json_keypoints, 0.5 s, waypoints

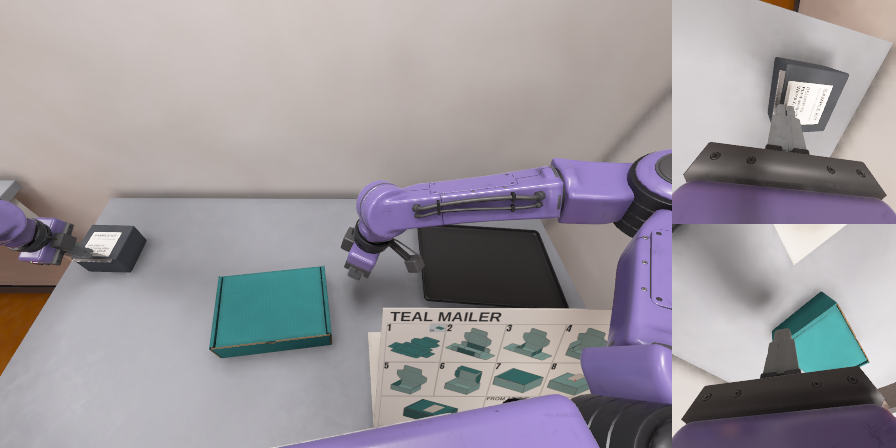R 411 -99 173, 1 17 -98, -85 53 9, 0. L 602 545 109, 29 -5 -96, 94 -17 29, 0. Base. Head -9 53. Camera 124 -11 738, 59 -9 -80, -16 -99 0
{"right": {"points": [410.3, -120.0, 291.3, 419.5, -104.5, 172.2, 402.6, -93.9, 174.0]}, "left": {"points": [567.3, 551.6, 223.9, 611.1, 543.3, 112.1, 592.1, 546.9, 106.2]}, "base": [0.0, 0.0, 0.000], "head": [-0.157, 0.924]}

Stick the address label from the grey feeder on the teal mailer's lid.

{"right": {"points": [410.5, -120.0, 291.3, 419.6, -104.4, 172.2, 402.6, -93.9, 174.0]}, "left": {"points": [575.5, 534.8, 302.6, 619.2, 526.5, 190.7, 600.4, 530.0, 184.9]}, "base": [0.1, 0.0, 0.001]}
